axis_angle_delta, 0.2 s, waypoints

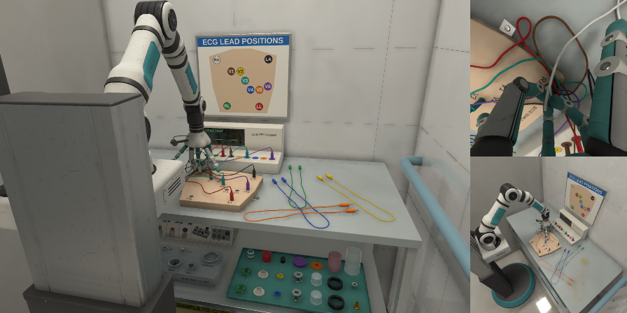R 601 14 64, 0 0 -100, 97 -23 0, 2, tips 0 -9 133, 112 -36 130, 6 6 133, -7 8 133, -112 -37 130. Base. Camera -583 -429 570, 91 22 -35, 23 -97 -3

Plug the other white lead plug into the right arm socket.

position: 0.0 0.0 -0.2; gripper: 0.0; thumb: 0.0 1.6 -1.3; index: -0.7 0.2 0.6; middle: -1.0 -1.2 -1.3; ring: 0.9 -1.2 -1.2; little: 0.7 0.2 0.6
base: 0.0 0.0 0.0
